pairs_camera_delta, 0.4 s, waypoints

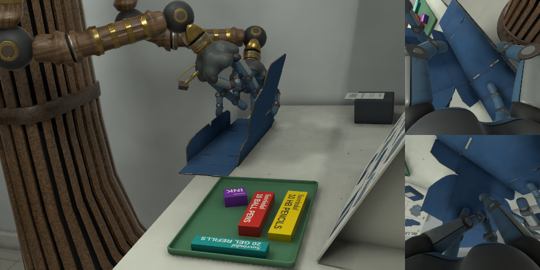R 122 -101 1266, 65 71 26, 40 -61 68, 0, tips 0 28 161, 32 5 190, -1 36 190, -28 4 189. L 132 -75 1460, -15 90 -42, -92 2 39, 155, tips 0 85 179, 85 0 179, -2 -90 178, -74 1 179. Base. Camera 1254, -9 -95 -30

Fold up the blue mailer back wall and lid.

R: position x=-78 y=-1 z=-3 rotation rx=+4.0 ry=-5.3 rz=+4.6 thumb thumb_x=+0 thumb_y=+1 thumb_z=-1 index index_x=+0 index_y=+0 index_z=+0 middle middle_x=+0 middle_y=-3 middle_z=+0 ring ring_x=-5 ring_y=+0 ring_z=+1 | L: position x=-7 y=+9 z=+1 rotation rx=-2.2 ry=+0.1 rz=+1.3 grip=-18 thumb thumb_x=+0 thumb_y=-1 thumb_z=+0 index index_x=+0 index_y=+0 index_z=+0 middle middle_x=+6 middle_y=+9 middle_z=+1 ring ring_x=-53 ring_y=+4 ring_z=-12 | base forward=+0 left=+0 turn_left=+0.0
